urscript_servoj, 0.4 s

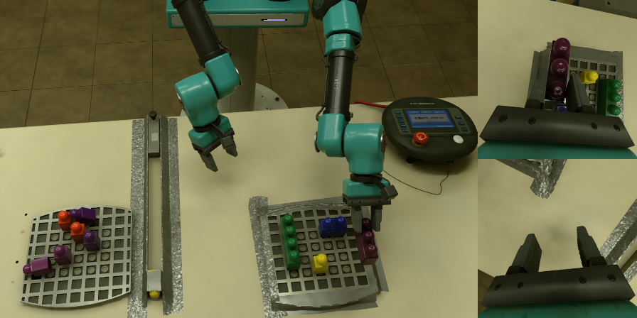R joints -14 55 81 -14 25 -20, 784 -57 121, 34 30 -89, 67 -75 0, 57. L joints -1 72 42 -44 23 28, 991 270 148, 73 3 -68, 4 -100 0, 31. Camera 1503 -39 1168, -56 2 -83, 2 100 1
servoj([-0.2446, 0.9644, 1.4169, -0.2453, 0.4429, -0.3411]) # right
rq_move(101) # right
servoj([-0.0108, 1.2501, 0.7291, -0.7605, 0.4024, 0.4892]) # left
rq_move(172) # left

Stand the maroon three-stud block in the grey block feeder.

servoj([-0.0149, 1.2319, 0.7437, -0.7409, 0.4111, 0.4676]) # left
rq_move(255) # left
